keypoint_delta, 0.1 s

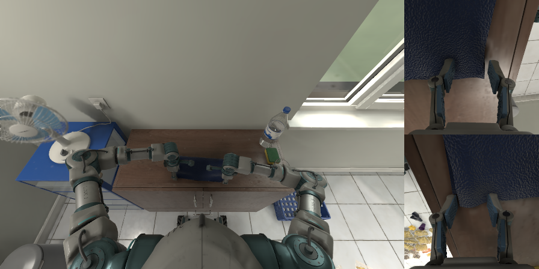R 128 844 293, 0 100 4, 9 -4 100, 47. L -146 835 314, -1 99 -11, -8 -11 -99, 51. Base. Head 0 55. Camera 1659, 0 82 57, 100 0 0

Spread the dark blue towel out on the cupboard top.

R500504500501500506499502490 L500501500501501507499500492 B500500500 E501500
